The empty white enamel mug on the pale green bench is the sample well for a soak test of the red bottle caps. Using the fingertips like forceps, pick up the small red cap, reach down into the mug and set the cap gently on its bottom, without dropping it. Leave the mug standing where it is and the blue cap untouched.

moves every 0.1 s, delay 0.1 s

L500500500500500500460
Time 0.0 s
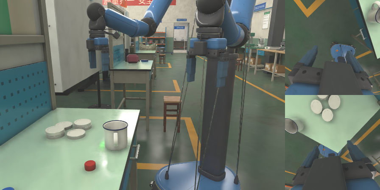C515 R452536493500600500435500576094e506490551 L547536417500600500435500576094e591501480

R498493498499500501500 L495496499500502501460
R495482495498500502500 L486490496499504503460
R491469491497500503500 L474483493498507506500
R488458488496500504500 L464476491497509509500
R486453486495500504500 L459472489496510510472
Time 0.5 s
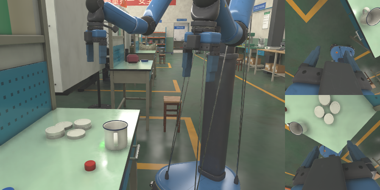C515 R449526490496600496435500576094e504488550 L538530415493600498441498581071e589499477

R485451485495500505500 L458472489496511510500
R485450485495500505500 L458472489497512510500
R486450486495500505500 L458471489497511510500
R486451486494500505500 L458471489497511510500
R486451486494500505500 L459472490497511510500
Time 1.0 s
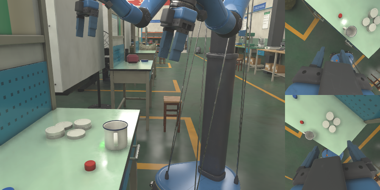C515 R441496481486598485435502576094e496476542 L512513408472596495463494593050e576488467

R487455487495500504500 L459471490496511510500
R489464489496500503500 L458471490496511510500
R492474492497500503500 L458471490496511510500
R495482495 L459471490497511510500
R498490498 L459471490497511510500
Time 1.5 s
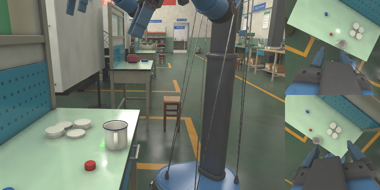C515 R435479476481596479434503575094e492468537 L491499403456590497482495598050e568478461

R500496500 L459470490496511511500
R500499500 L463473491496510510500
L470478493497508508500
L479484495498506505500
L486490497499504504500
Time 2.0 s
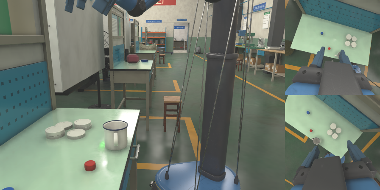C515 R435477476481596479434503575094e491466536 L472485398442581501501499600050e559461454

L493494498
L498497499
hold
hold
hold
L500501500500501500500
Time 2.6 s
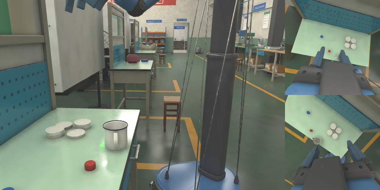C515 R435477476480596479434503575094e491466537 L469483397440580502504500600050e558457452

R500503500e500504500 L500503500e500503500
R500507500e500508500 L501506500e500507501
R501509500e501511501 L501510500e500512501
R500512500e500513501 L500512500e500514501
R500516500e500517501 L500515500e500517501
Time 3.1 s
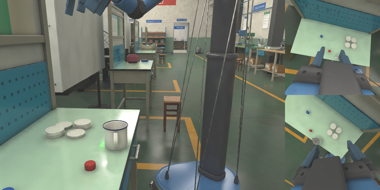C515 R435481476480596479434503575094e491469537 L469487397440580503504500600050e558459452

R500518501e500519501 L500518500e500519501
R500520501e501521501 L500521501e500521501
R500524500e501523501 L500524501e501523501
R500526500e502525501 L500526500e501524501
R501526500e502525501 L500526500e501524501
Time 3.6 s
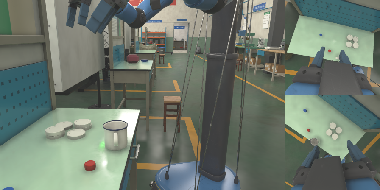C515 R435493476481596479434503575094e491480537 L469499398440580503504500600050e558470452

R501523500e501524501 L501523500e500523501
R500520500e500522500 L501520500e500522501
R500521500e500522501 L500521500e500522501
R500522501e501523501 L500521500e500522501
R500521501e501523501 L500521501e500522501
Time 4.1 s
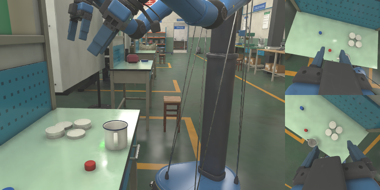C515 R435506476480596479434503575094e492493537 L469512397440580503504500600050e558483452

R500521500e500522500 L500521500e500522501
R500521500e501522500 L500521500e500522501
R501522500e501523501 L500521500e500522501
R501520500e500522500 L500520500e500522501
R500521500e500522500 L501521501e500522501
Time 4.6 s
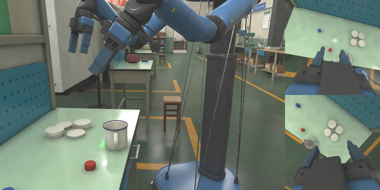C515 R435518476480596479434503575094e492505537 L469524397440580503504500600050e558495452

R500522500e501522501 L501522500e500522501
R500521501e501522501 L500521500e500521501
R500519500e500521500 L500519500e500521500
R500520500e500522500 L500520501e500522501
R501522500e501523501 L500522500e500523501
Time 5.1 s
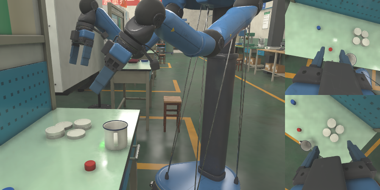C515 R435530476480596479434503575094e492517537 L469536397440580503504500600050e558507452

R501522500e501523501 L500523500e500523501
R500522500e501523501 L500522500e500523501
R500522501e500523501 L500522500e500523501
R500522501e500523501 L500522500e500523501
R500522500e500523501 L501521500e500523501
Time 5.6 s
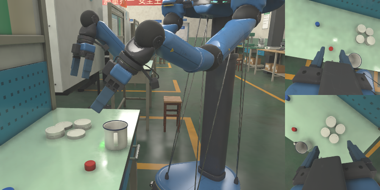C515 R435542476480596479434503575094e492529537 L469549397440580503504500600050e558520452

R500521500e500522500 L501521501e500523501
R500521500e501522501 L500522500e500523501
R500521500e500522500 L500521500e500522500
R500521500e501523500 L500521500e500522500
R501522500e501523501 L500522500e500523501
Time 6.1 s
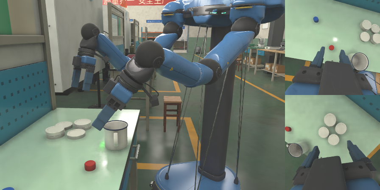C515 R435555476480596479434503575094e492542537 L469561397440580503504500600050e558532452

R501522500e501523501 L500522501e500523501
R500521500e500522501 L500521501e500522501
R500521501e500522501 L500521500e500522501
R500522501e501523501 L500522500e500522500
R500521500e500522500 L501521500e500522500
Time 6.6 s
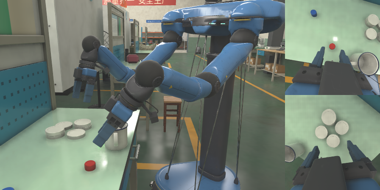C515 R435568476480596479434503575094e492556537 L469574397440580503504500600050e558547452

R500519500e500521500 L501518500e500522500
R500515500e499519499 L500515500e500520500
R500512500e500515499 L500512500e499515500
R501508500e500510500 L500509501e500510501
R501505501 L500506501
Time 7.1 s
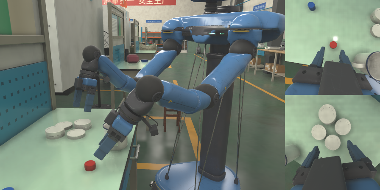C515 R435576476480596479434503575094e491565536 L469582397440580503504500600050e558556452

hold
R500501500
R500501500
hold
hold
L496505501500500499500
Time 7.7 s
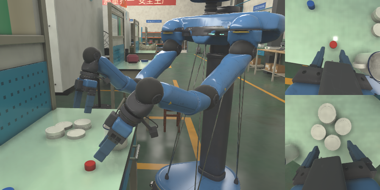C515 R435577476481596479434503575094e491566537 L469583398440580503504500600050e558556452

L491511502499499498500
L486516502499499498500
L484519502500500498500
L487516502
L492511501
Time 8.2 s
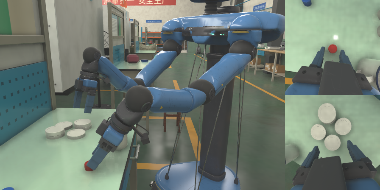C515 R435577476480596479434503575094e491566537 L462591399443582503504500600050e554551453

L496506500
L498503500
hold
hold
L500500500499500500479
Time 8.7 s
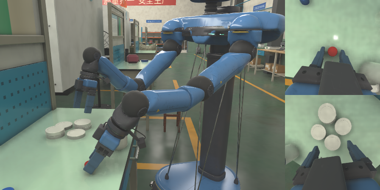C515 R435577476481596479434503575094e491566537 L461593399442582502504500600050e552548452

hold
hold
hold
hold
hold
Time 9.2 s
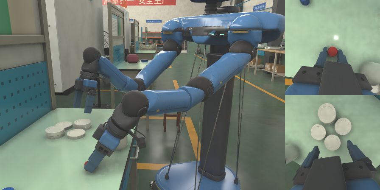C515 R435577476481596479434503575094e491566537 L461594399443582502504501600031e552548453

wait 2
R500498500 L500498500
R500492500e500494500 L500492500e500492500
R500484500e500486500 L500484500e500484500
R501477500e500480500 L501477500e500480500
R501474501e499478499 L501473501e500479500
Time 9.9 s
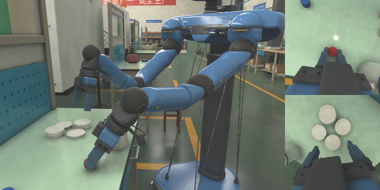C515 R435573476480596479434503575094e491562536 L460590398443582502504501600031e552545453

R500476501e500479500 L501476501e500479500
R500478500e500479500 L500478500e500478500
R500481500e501481500 L500480500e500479500
R500480500e501481500 L500479500e500479500
R500479500e500481500 L501480501e500480500
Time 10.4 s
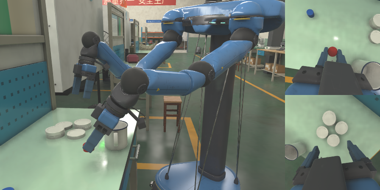C515 R435560476480596479434503575094e491550536 L461577398443582502504501600031e552533453

R501481500e501481501 L500481500e500480500
R501487500e502485502 L500487500e500480500
R500494500 L500494500
hold
L500500500
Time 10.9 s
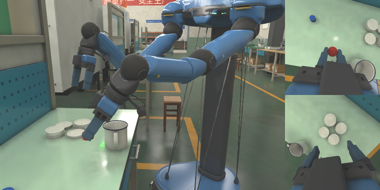C515 R435553476481596479434503575094e491541537 L461569399443582502504501600031e552524453

hold
hold
L503496508
L506494516500500498500
L509495522500500492500
